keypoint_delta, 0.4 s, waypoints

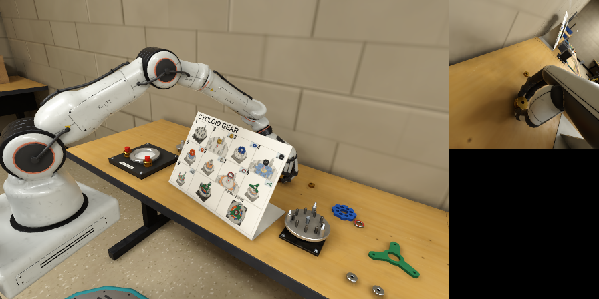R 257 542 903, 0 100 0, 92 0 -38, 31, tips 21 38 176, 34 91 178, 9 89 178, -14 57 94, -30 55 85. Base. Camera 565, 2 43 90, 100 -5 0

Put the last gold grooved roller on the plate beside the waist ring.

R500500500516499494484499507t500505499i500496499m500499499r500500496l501500496 B500500500
